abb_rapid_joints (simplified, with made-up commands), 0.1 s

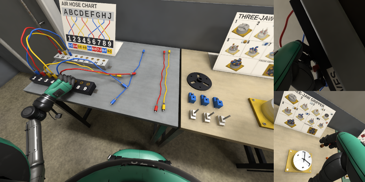R joints 71 124 -26 114 -78 88 -148, 296 -501 422, 1 0 -100, 86 -51 1, 96, tips 15 -12 123, 21 106 124, 4 106 125, -13 107 122, -28 104 102. L joints -10 6 35 106 104 -46 -168, 480 422 63, 93 38 -3, -38 91 -15, 2, tips 16 -35 106, 19 -57 107, 7 -45 63, -10 -43 56, -23 -42 51. Torso joints 252. Base. Head 5 48. Camera 126 6 474, 57 6 -82, 8 -100 -1
T_ROB_R: MoveAbsJ [70.6,123.8,-26.2,113.7,-77.9,88.4,-147.7], v10, fine, tool0;
T_ROB_R: g_MoveTo 96.0;
T_ROB_R: Set_thumb [15.0,-12.1,123.1];
T_ROB_R: Set_index [21.1,105.7,124.2];
T_ROB_R: Set_middle [4.0,106.3,125.3];
T_ROB_R: Set_ring [-12.5,106.7,121.6];
T_ROB_R: Set_little [-28.1,104.4,102.2];
T_ROB_L: MoveAbsJ [-10.0,5.8,35.2,106.2,103.9,-45.9,-167.8], v10, fine, tool0;
T_ROB_L: g_MoveTo 1.6;
T_ROB_L: Set_thumb [16.1,-34.6,105.6];
T_ROB_L: Set_index [18.5,-57.2,107.1];
T_ROB_L: Set_middle [6.6,-45.2,62.6];
T_ROB_L: Set_ring [-10.0,-43.5,55.7];
T_ROB_L: Set_little [-22.5,-42.5,50.8];
Set_torso [251.7];
Set_base [0.0,0.0,0.0];
Set_head [4.8,48.2];

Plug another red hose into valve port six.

T_ROB_R: MoveAbsJ [70.2,123.6,-25.7,113.7,-78.0,88.5,-147.4], v20, fine, tool0;
T_ROB_L: MoveAbsJ [-9.3,5.5,35.4,104.2,104.5,-46.7,-169.4], v80, fine, tool0;
T_ROB_L: g_MoveTo 0.0;
T_ROB_L: Set_thumb [20.8,-55.2,92.7];
T_ROB_L: Set_index [23.7,-36.1,92.1];
T_ROB_L: Set_middle [6.6,-45.2,62.7];
T_ROB_L: Set_little [-21.6,-42.2,50.1];
Set_head [4.8,48.1];
